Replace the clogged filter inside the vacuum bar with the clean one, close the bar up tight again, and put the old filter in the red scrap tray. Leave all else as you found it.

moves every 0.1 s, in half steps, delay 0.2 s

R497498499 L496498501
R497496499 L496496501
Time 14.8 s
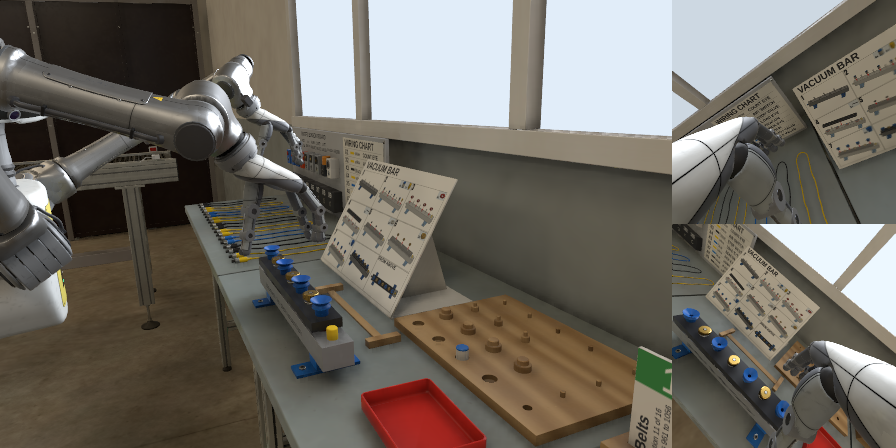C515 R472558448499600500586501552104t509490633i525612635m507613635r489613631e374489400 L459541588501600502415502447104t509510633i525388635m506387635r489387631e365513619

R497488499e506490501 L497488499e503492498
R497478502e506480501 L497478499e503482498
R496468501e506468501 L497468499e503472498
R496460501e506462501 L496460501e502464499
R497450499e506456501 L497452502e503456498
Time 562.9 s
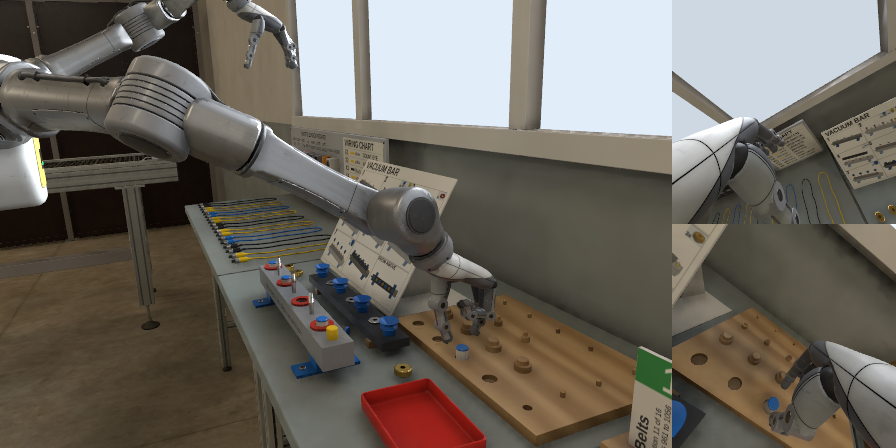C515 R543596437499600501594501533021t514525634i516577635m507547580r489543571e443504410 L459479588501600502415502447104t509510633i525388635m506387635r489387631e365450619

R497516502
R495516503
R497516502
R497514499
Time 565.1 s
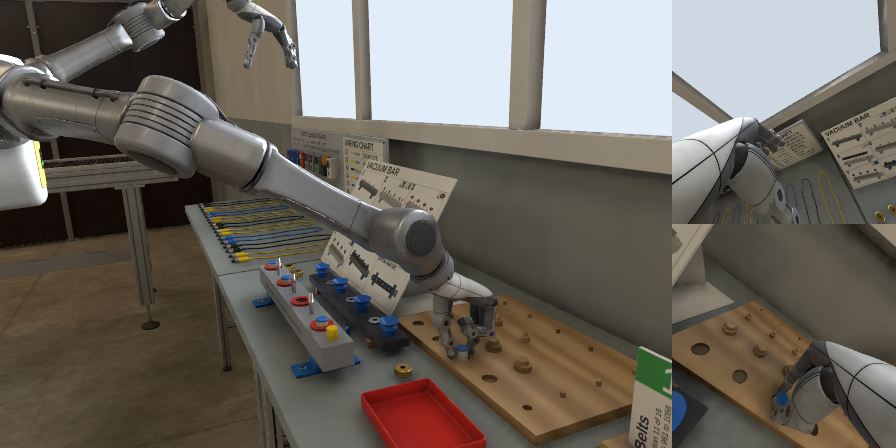C515 R543603437499600501594501533008t516533635i517566636m507547580r489543571e444509413 L459479588501600502415502447104t509510633i525388635m506387635r489387631e365450619

Rt501512496i502488496m500500496r500500497
Rt501512497i501489497m500500497r500500497
Rt501512497m500500497r500500497
Rt501511497m500500497r500500497
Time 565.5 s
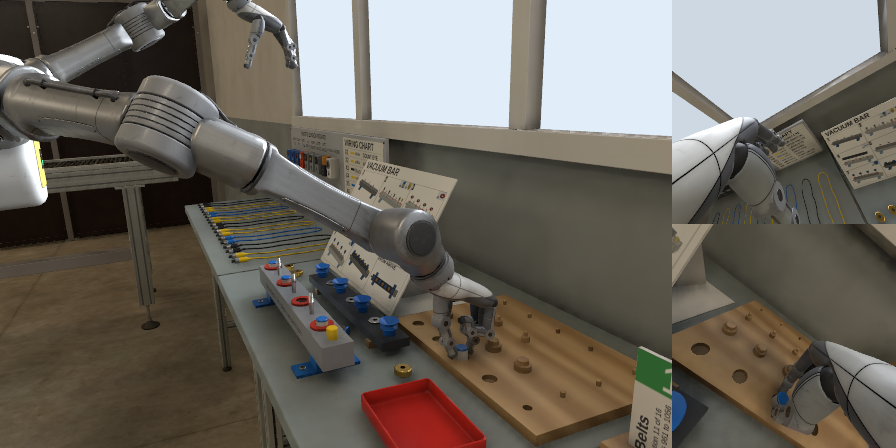C515 R543603437499600501594501533006t516534634i517565635m507547576r489543567e444509413 L459479588501600502415502447104t509510633i525388635m506387635r489387631e365450619

hold
Rt501511497m500500497r500501497
hold
Rt501511497m500500497r500501498
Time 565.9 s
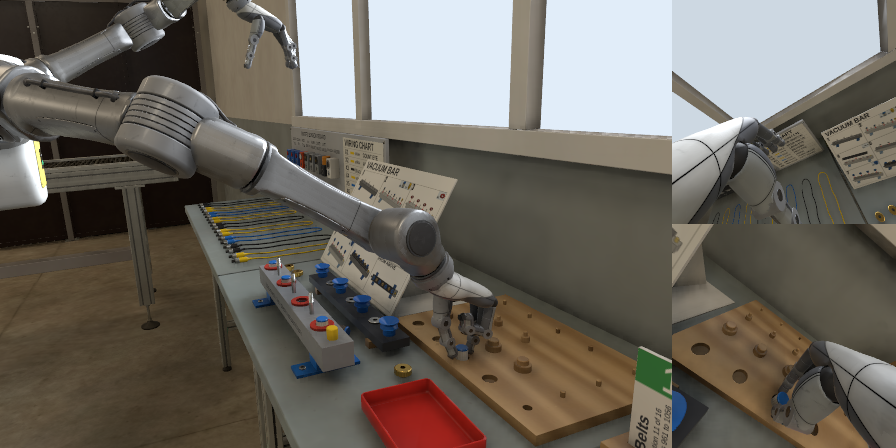C515 R543603437499600501594501533006t516534634i517565636m507547572r489544564e444509413 L459479588501600502415502447104t509510633i525388635m506387635r489387631e365450619

R494494502
R494490502t501511497m500501498r500501499
R496486501
R494484502
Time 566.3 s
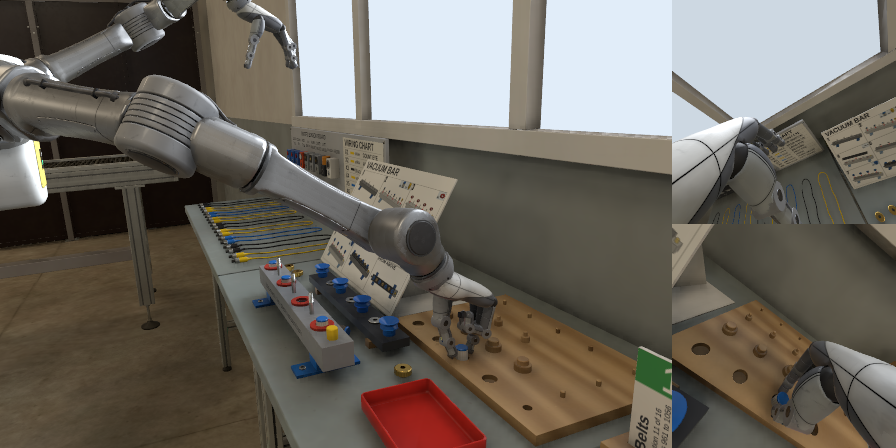C515 R543602437499600501594501534006t516534634i517565636m507548569r489545562e444508412 L459479588501600502415502447104t509510633i525388635m506387635r489387631e365450619

R494484502t501511497i502488496m500501499r499501499
R494484502
R497486502
R497488502
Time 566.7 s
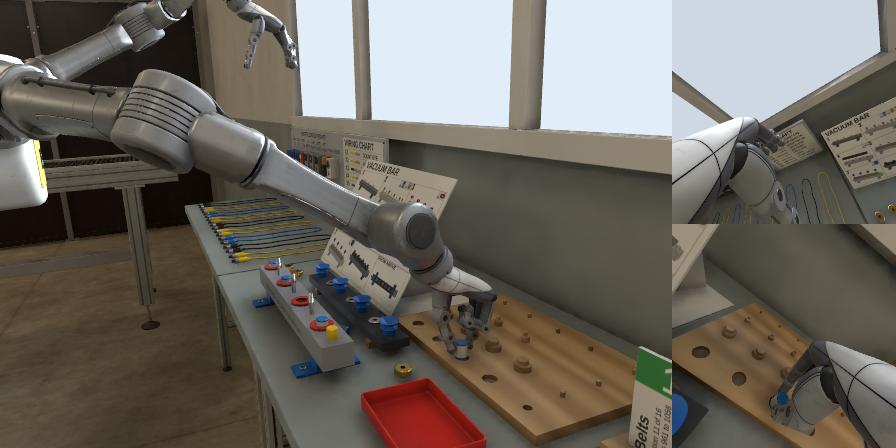C515 R543600437499600501594501533007t516534634i517565635m507549568r489546560e443507411 L459479588501600502415502447104t509510633i525388635m506387635r489387631e365450619

R497490502
hold
hold
hold
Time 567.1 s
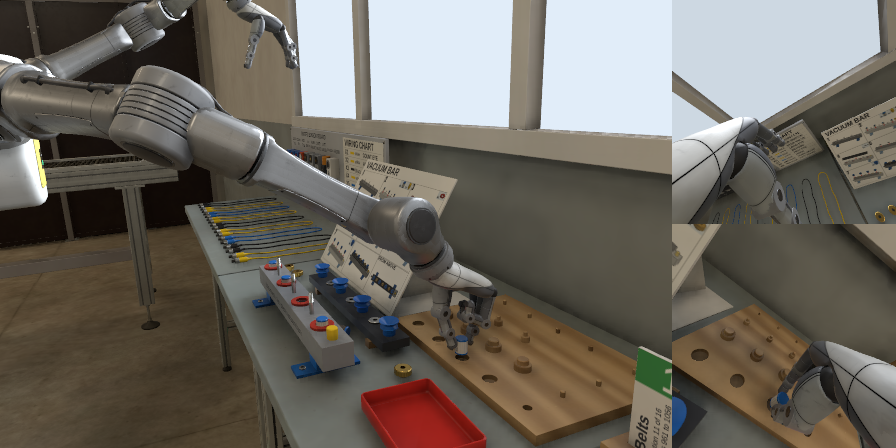C515 R543599437499600501594501533007t516534634i517565635m507549568r488546560e443506411 L459479588501600502415502447104t509510633i525388635m506387635r489387631e365450619

R496494501
R496488501
R496482501
R495476503
R495468503
R494460502
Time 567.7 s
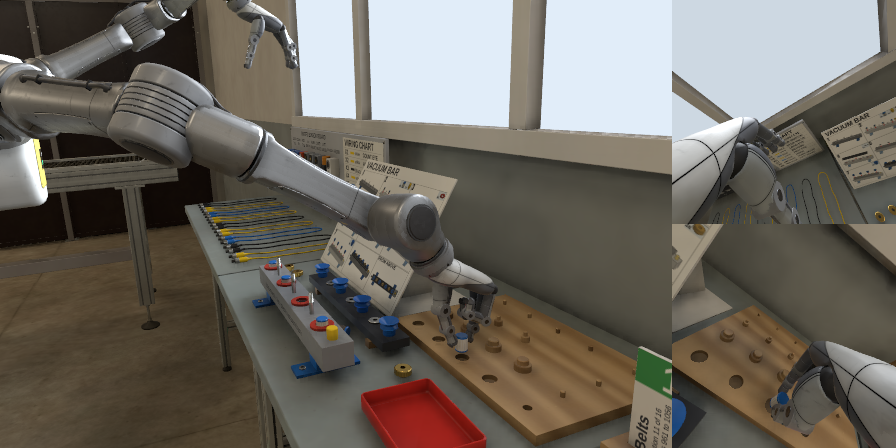C515 R543597437499600501594501533007t516534634i517565635m507549568r488546560e443504410 L459479588501600502415502447104t509510633i525388635m506387635r489387631e365450619

R494456502
R492452503
R487446506
R478446510e492464488
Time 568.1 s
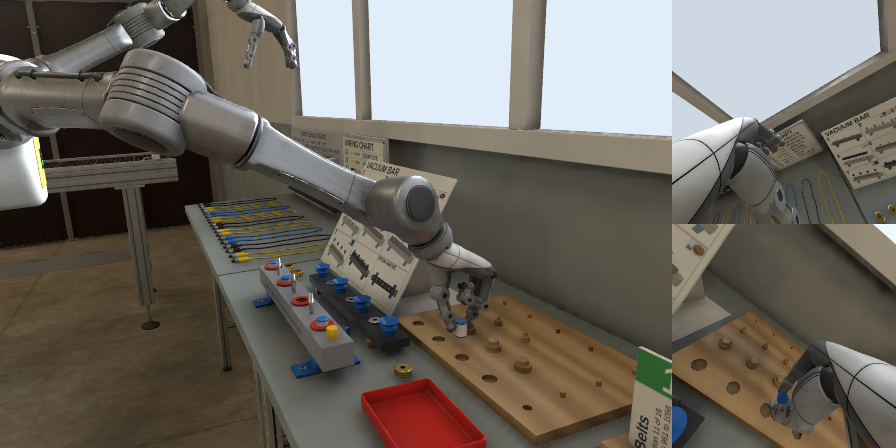C515 R543589437499600501594501533007t516534634i517565635m507549568r488546560e441499408 L459479588501600502415502447104t509510633i525388635m506387635r489387631e365450619

R465452517
R453458523
R442474528
R435484533
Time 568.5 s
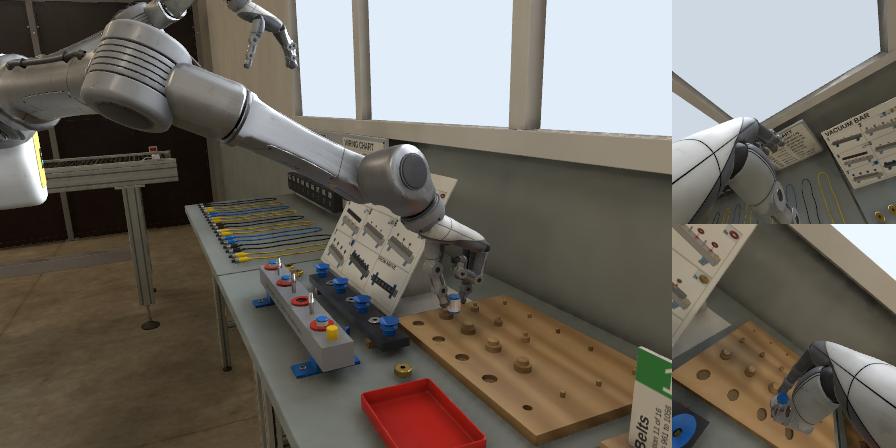C515 R538580440499600500594501533007t516534634i517565635m507549568r488546560e437491403 L459479588501600502415502447104t509510633i525388635m506387635r489387631e365450619

R430492536
R430494536
R428496537
R428496537
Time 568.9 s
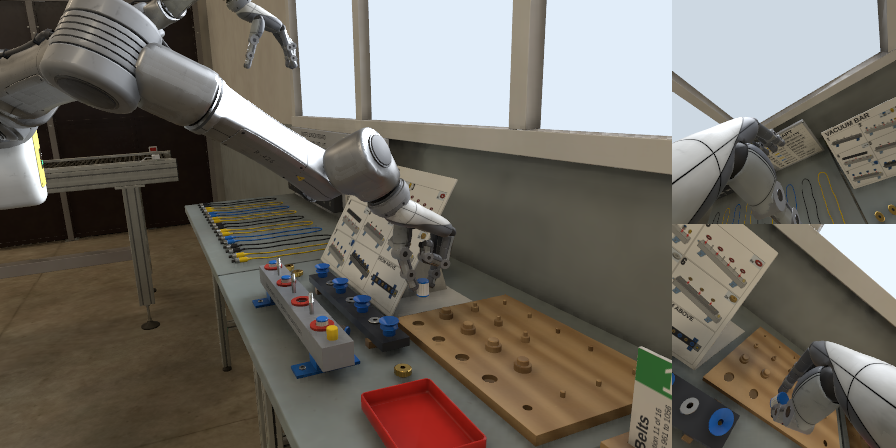C515 R526577446499600500594501533007t516534634i517565635m507549568r488546560e431486396 L459479588501600502415502447104t509510633i525388635m506387635r489387631e365450619

R430494536
R429496534
R431496533
R431496533
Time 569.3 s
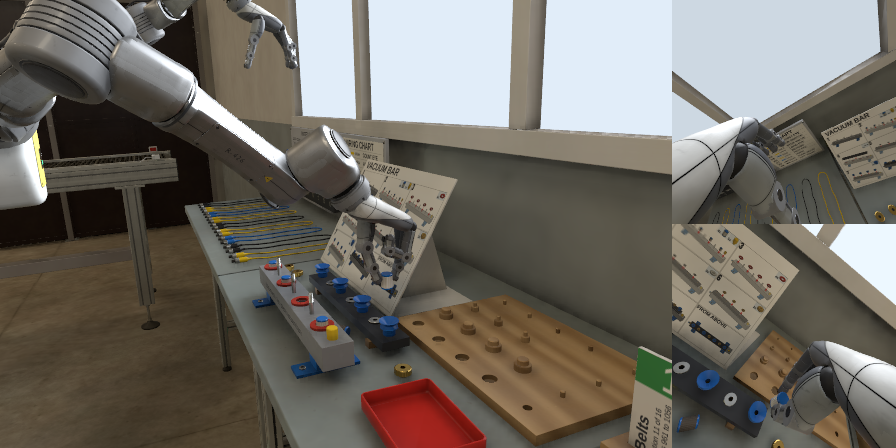C515 R512576453499600500594500533007t516534634i517565635m507549568r488546560e426483392 L459479588501600502415502447104t509510633i525388635m506387635r489387631e365450619

R433494534
R433494534
R437496532
R440496529
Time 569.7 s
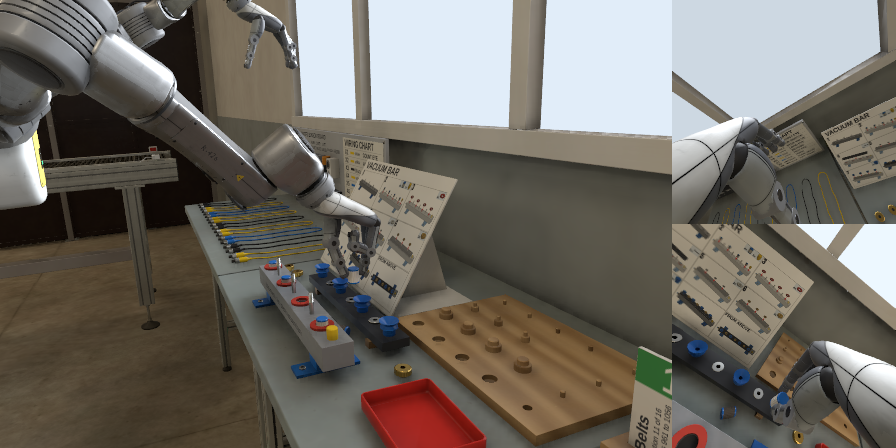C515 R499575460500600500594500533007t516534634i517565635m507549568r488546560e423481390 L459479588501600502415502447104t509510633i525388635m506387635r489387631e365450619

R443498527
R445502523
R448510516
R454516510
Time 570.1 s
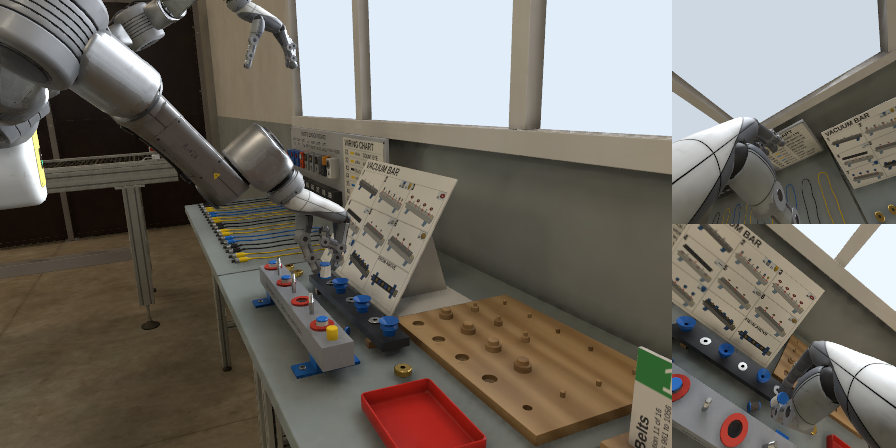C515 R487575466499600500594500533007t516534634i517565635m507549568r488546560e422480389 L459479588501600502415502447104t509510633i525388635m506387635r489387631e365450619

R465524505
R475528503
R484526501
R490522500
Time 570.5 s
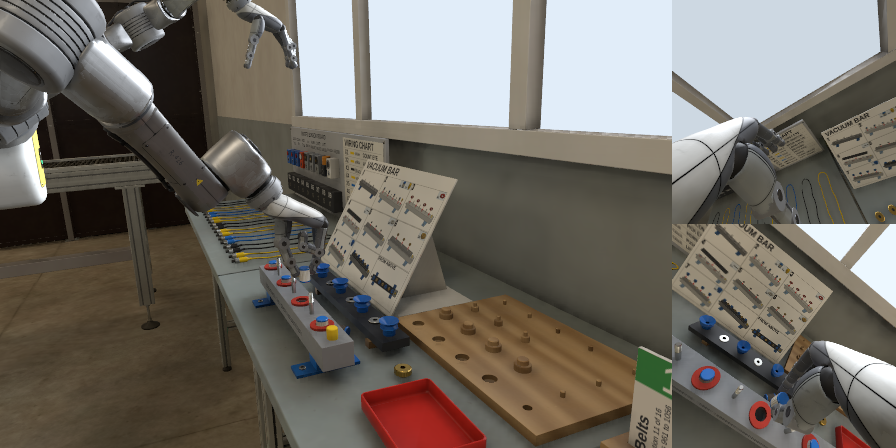C515 R479579468499600501594501533007t516534634i517565635m507549568r488546560e422483389 L459479588501600502415502447104t509510633i525388635m506387635r489387631e365450619

R496514501
R497508499
hold
R497500499
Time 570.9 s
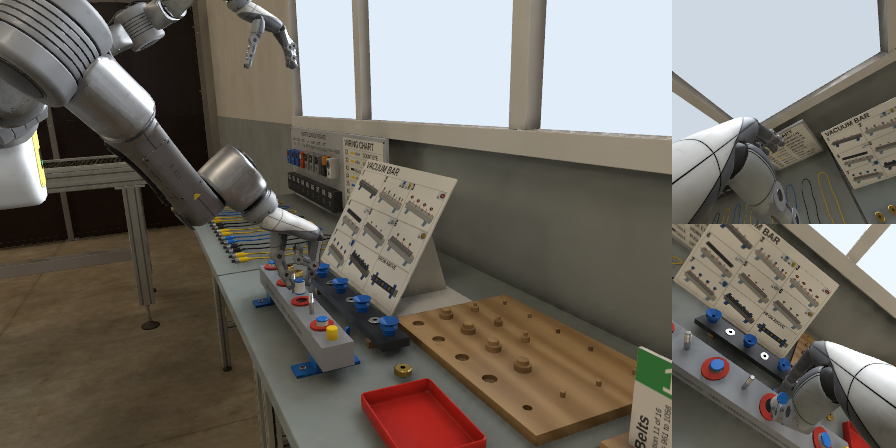C515 R478583468499600501594501533007t516534634i517565635m507549568r488546560e423485389 L459479588501600502415502447104t509510633i525388635m506387635r489387631e365450619

hold
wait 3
R500498500
hold
hold
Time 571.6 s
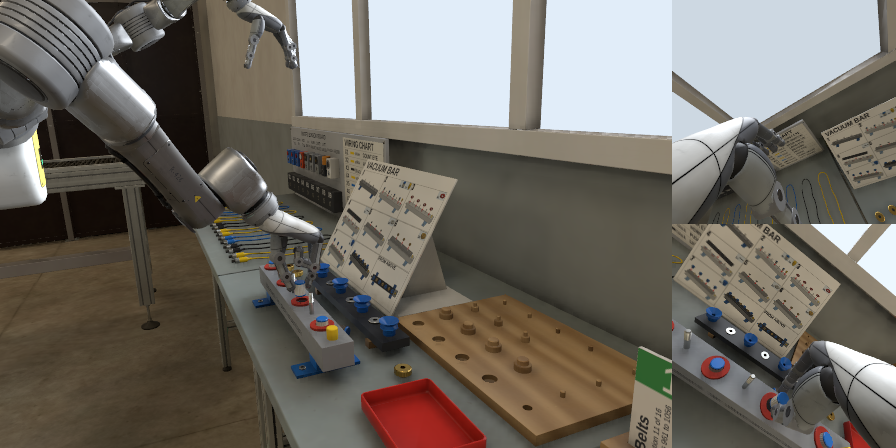C515 R478584468499600501594501533007t516534634i517565635m507549568r488546560e423485389 L459479588501600502415502447104t509510633i525388635m506387635r489387631e365450619

hold
R497500499
R496502501e507502507
R497506502
R499506503
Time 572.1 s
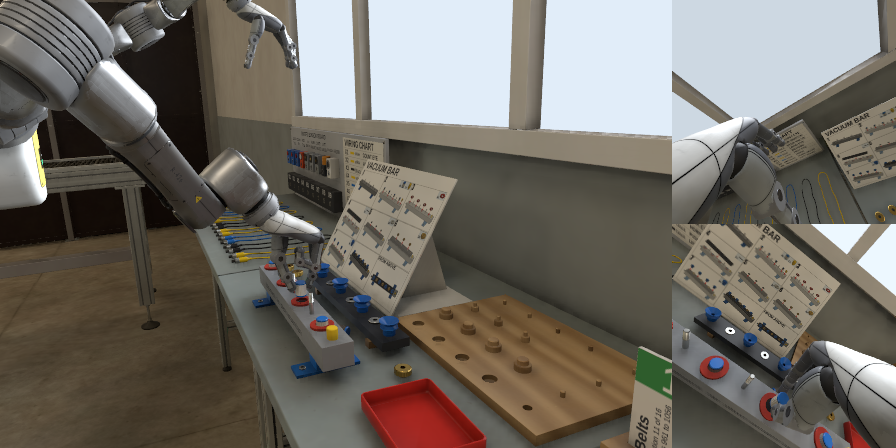C515 R478584468499600500594501534007t516534634i517565635m507549568r488546560e423485389 L459479588501600502415502447104t509510633i525388635m506387635r489387631e365450619

R499506503
R498502501
hold
hold
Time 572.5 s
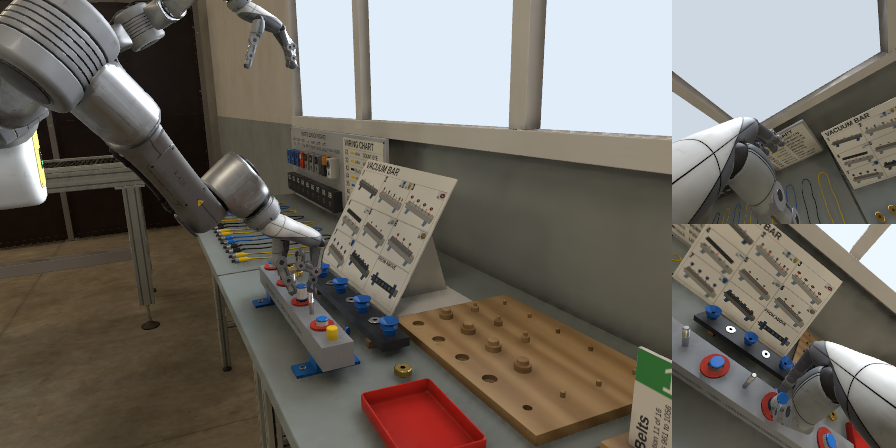C515 R478586468499600501594501533007t516534634i517565635m507549568r488546560e424486390 L459479588501600502415502447104t509510633i525388635m506387635r489387631e365450619

hold
R497498502
R497500502
R497500502
R497500502
R497500502
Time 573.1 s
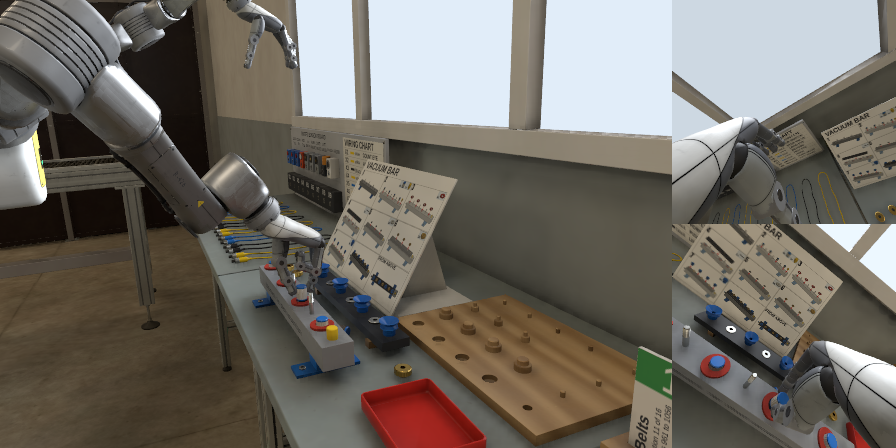C515 R478586468499600501594501533007t516534634i517565635m507549568r488546560e424487390 L459479588501600502415502447104t509510633i525388635m506387635r489387631e365450619

R497502502
R497502499
R497504499
R497506499
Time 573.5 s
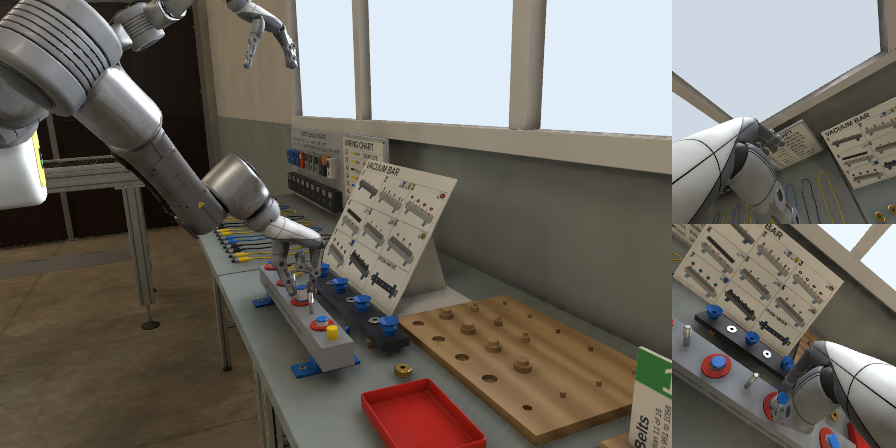C515 R478587469499600501594501533007t516534634i517564635m507549568r488546560e424487390 L459479588501600502415502447104t509510633i525388635m506387635r489387631e365450619

R498498501
hold
hold
hold
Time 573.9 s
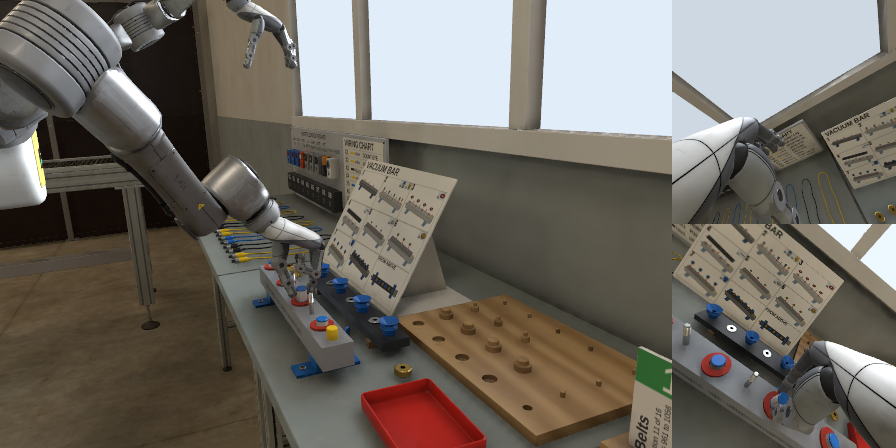C515 R478587469499600501594501533007t516534634i517564635m507549568r488546560e424487390 L459479588501600502415502447104t509510633i525388635m506387635r489387631e365450619

hold
hold
hold
hold
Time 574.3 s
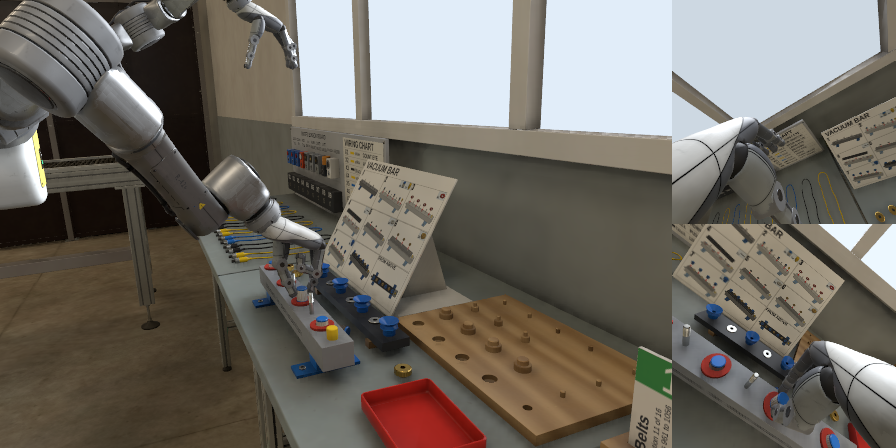C515 R478587469499600501594501533007t516534634i517564635m507549568r488546560e424487390 L459479588501600502415502447104t509510633i525388635m506387635r489387631e365450619

R497498499
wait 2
R497500499
Rt501512497i501490497
R496500498
hold
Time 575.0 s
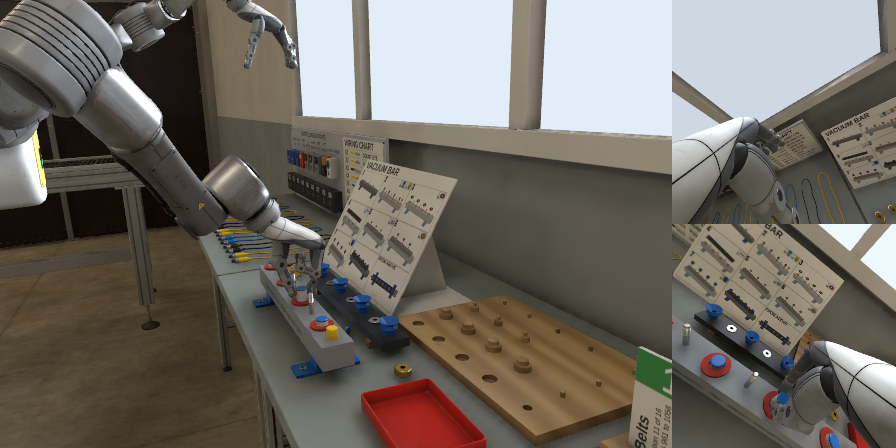C515 R478587468499600501594501533007t516534634i517564635m507549568r488546560e424487390 L459479588501600502415502447104t509510633i525388635m506387635r489387631e365450619

hold
hold
R498500501
hold
hold
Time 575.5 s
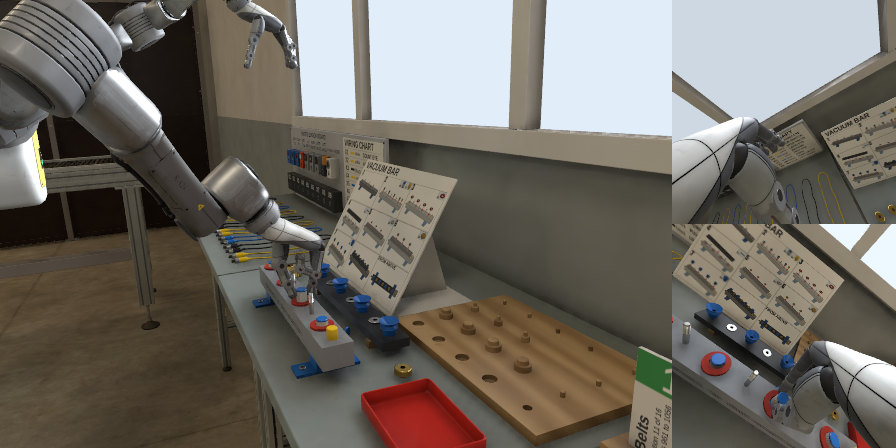C515 R478587468499600501594501533007t516534634i517565636m507549568r488546560e424487390 L459479588501600502415502447104t509510633i525388635m506387635r489387631e365450619

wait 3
R497500499
hold
R497500499
R498500501
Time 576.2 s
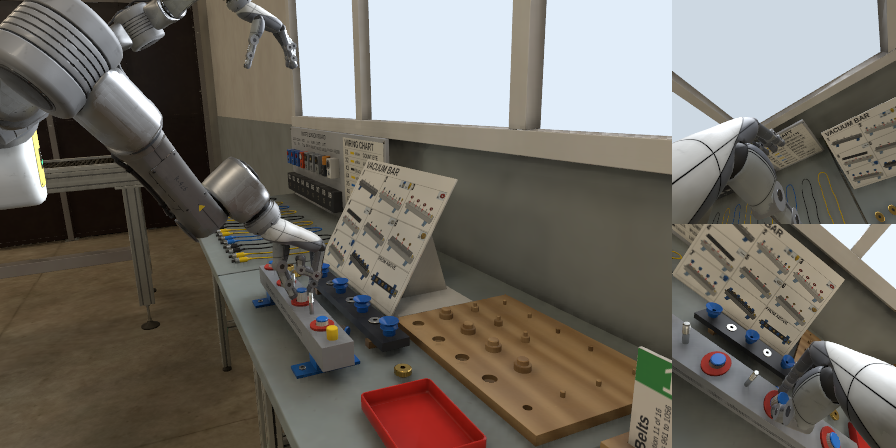C515 R478588468499600501594501533007t516534634i517565636m507549568r488546560e424488390 L459479588501600502415502447104t509510633i525388635m506387635r489387631e365450619

R497502502
hold
hold
hold
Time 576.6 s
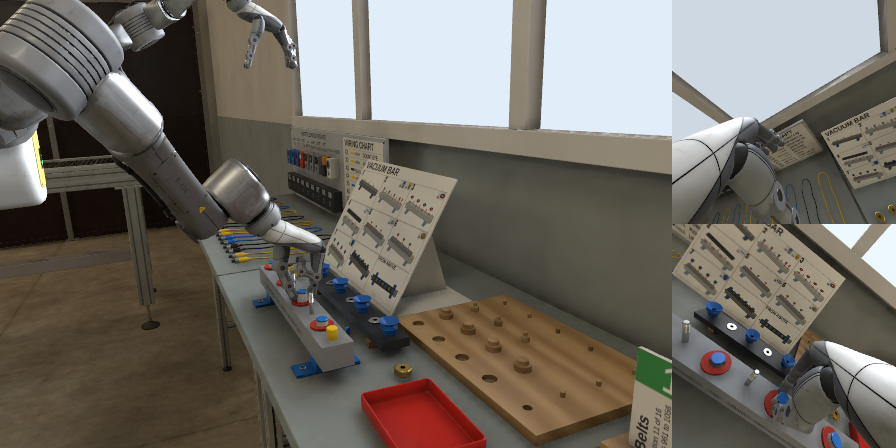C515 R478588468499600501594501533007t516534634i517565636m507549568r488546560e425488390 L459479588501600502415502447104t509510633i525388635m506387635r489387631e365450619

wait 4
Rt501507498i501493498
Rt500501500i500499500
Rt500499500i500501500
hold
Rt500500499i500501500
Rt500499500i500502500
